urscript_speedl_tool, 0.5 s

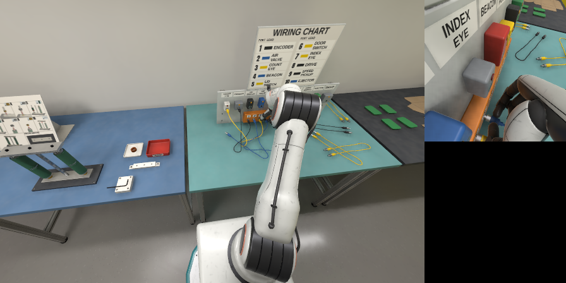R 363 705 801, -32 88 34, 95 31 10, 4, tips 25 48 155, 26 82 157, 9 64 89, -14 61 79, -31 60 72. Base. Head -8 49. Camera 1594, 0 75 66, 100 0 0

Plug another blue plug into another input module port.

speedl(in_tool([-0.002, -0.001, 0.004, -0.01, 0.02, 0.03]), a=5)
rq_move(242)
set_thumb([0.000, 0.000, 0.000])
set_index([-0.001, 0.004, -0.001])
set_middle([0.000, -0.002, 0.028])
set_ring([0.001, -0.011, 0.022])
set_little([0.000, -0.005, 0.014])
set_base([0.000, 0.000, 0.000])
set_head([0.00, 0.00])
